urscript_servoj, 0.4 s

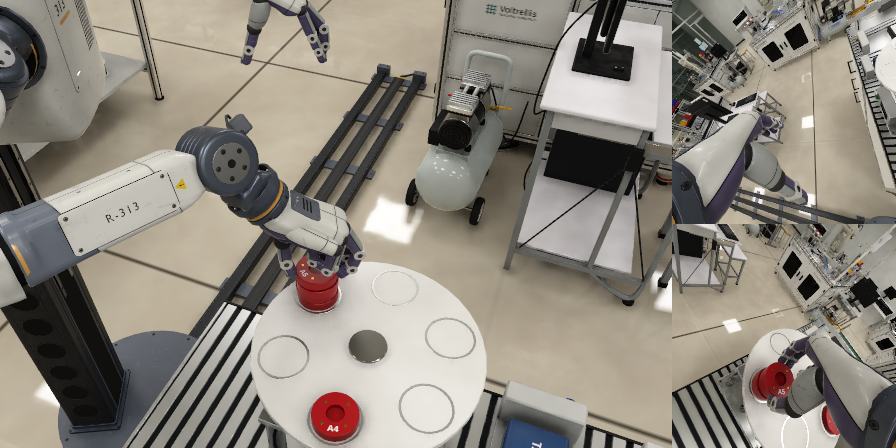R joints 49 88 -51 124 64 -60 42, 474 -382 1160, 0 0 -100, 100 0 0, 50, tips 15 12 124, 24 77 125, 7 77 125, -10 43 56, -22 42 51. L joints 111 13 -88 113 -105 94 -80, 449 -52 1289, 0 0 -100, -100 0 0, 96, tips 15 12 123, 21 -106 124, 4 -106 125, -13 -107 122, -28 -104 102. Torso joints 867. Base. Camera 451 -916 1746, 6 72 -69, 100 -9 0
servoj([0.8533, 1.5443, -0.8854, 2.1636, 1.1252, -1.0409, 0.7297]) # right
rq_move(123) # right
set_thumb([0.015, 0.012, 0.124]) # right
set_index([0.024, 0.077, 0.125]) # right
set_middle([0.007, 0.077, 0.125]) # right
set_ring([-0.010, 0.043, 0.056]) # right
set_little([-0.022, 0.042, 0.051]) # right
servoj([1.9428, 0.2257, -1.5446, 1.9784, -1.8298, 1.6430, -1.3999]) # left
rq_move(0) # left
set_thumb([0.015, 0.012, 0.123]) # left
set_index([0.021, -0.106, 0.124]) # left
set_middle([0.004, -0.106, 0.125]) # left
set_ring([-0.013, -0.107, 0.122]) # left
set_little([-0.028, -0.104, 0.102]) # left
set_torso([0.867])
set_base([0.000, 0.000, 0.0000])

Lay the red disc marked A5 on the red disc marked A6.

rq_move(77) # right
set_thumb([0.015, 0.001, 0.124]) # right
set_index([0.023, 0.090, 0.125]) # right
set_middle([0.007, 0.091, 0.126]) # right
set_ring([-0.010, 0.041, 0.058]) # right
set_little([-0.021, 0.041, 0.052]) # right
set_base([0.000, 0.000, -0.0003])
